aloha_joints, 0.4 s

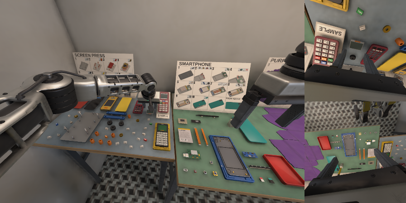R joints 104 73 -70 129 -64 112 -118, 289 -277 249, 0 0 -100, 0 100 0, 110. L joints 91 6 -104 64 78 -65 57, 593 -4 55, 37 -4 -93, 11 99 0, 52. Torso joints 405. Base. Camera 127 -3 442, 80 -3 -60, -3 -100 0
[1.581, 0.098, -1.812, 1.119, 1.357, -1.137, 0.999, 0.47, 1.813, 1.272, -1.220, 2.255, -1.121, 1.961, -2.056, 1.00, 0.405, 0.000, 0.000, 0.000]

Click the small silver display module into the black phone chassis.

[1.577, 0.097, -1.812, 1.112, 1.356, -1.133, 0.997, 0.47, 1.813, 1.272, -1.220, 2.255, -1.121, 1.961, -2.056, 1.00, 0.405, 0.000, 0.000, 0.000]
